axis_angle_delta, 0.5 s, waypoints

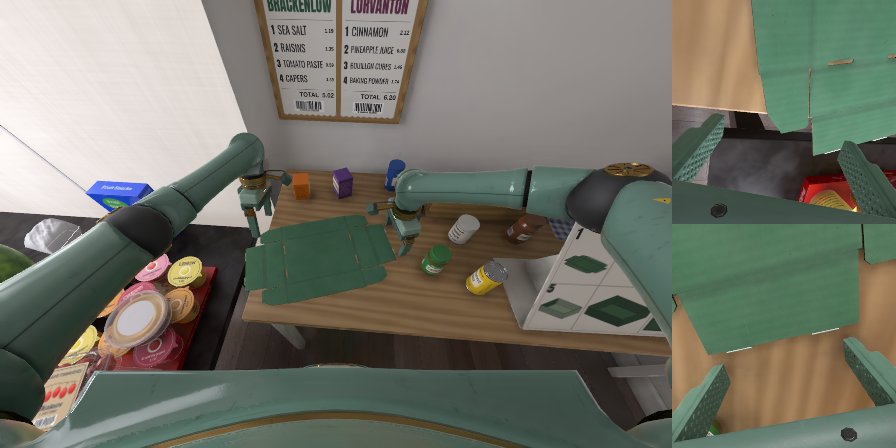R 485 -179 21, 1 -3 -100, 98 22 0, 100. L 518 218 50, -32 2 -95, -94 7 32, 100. Base. Head 0 54. Camera 124 -1 588, 58 0 -81, 0 -100 0

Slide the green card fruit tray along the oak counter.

right position: 0.0 0.1 -1.0; rotation: -0.54 -0.73 -0.43 0.1
left position: 1.0 0.8 0.2; rotation: 0.22 0.79 -0.57 1.7
base: 0.0 0.0 0.0
